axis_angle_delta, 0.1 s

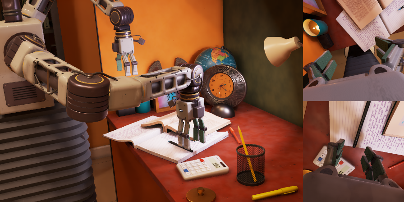R 530 -402 810, 0 1 -100, 95 30 1, 59. L 430 -10 989, 0 0 -100, 0 -100 0, 112. Camera 35 -1481 1318, 30 91 -29, 94 -34 -8

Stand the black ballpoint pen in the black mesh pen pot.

right position: 0.1 0.1 -1.4; rotation: -0.61 -0.05 0.79 0.3; gripper: 4.5
left position: 0.0 0.0 0.0; rotation: -0.75 -0.62 0.22 0.1
